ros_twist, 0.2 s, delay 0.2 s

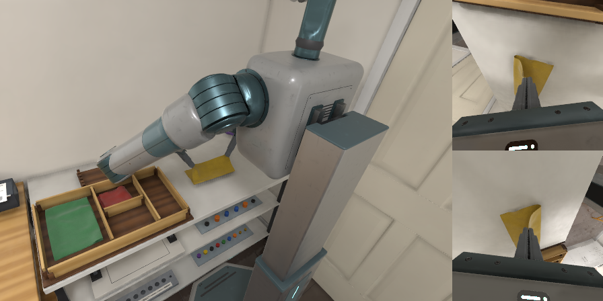R 506 -208 77, -14 55 -83, -90 29 34, 2. L 522 12 76, -20 -52 -83, 92 18 -34, 1. Base. Camera -319 550 855, 62 -56 -56, -60 -79 12

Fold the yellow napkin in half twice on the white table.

right_twist: {linear: {x: 0.043, y: -0.004, z: -0.042}, angular: {x: -0.10, y: 0.40, z: -0.29}}
right_gripper: {position: 0.000}
left_twist: {linear: {x: 0.040, y: -0.001, z: -0.042}, angular: {x: 0.15, y: 0.39, z: 0.30}}
left_gripper: {position: 0.001}
cmd_vel: {linear: {x: 0.000, y: 0.000}, angular: {z: 0.00}}
